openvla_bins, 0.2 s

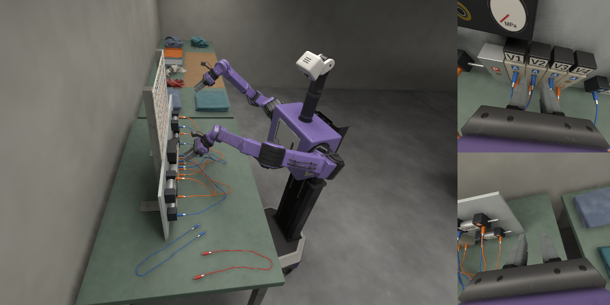R -203 -405 1487, -79 53 31, -14 -64 76, 28. L -216 19 1198, -79 53 31, -14 -64 75, 28. Base. Camera 954, 8 -77 -64

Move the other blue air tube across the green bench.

128 128 128 128 128 128 77 145 123 114 128 128 127 77 128 128 128
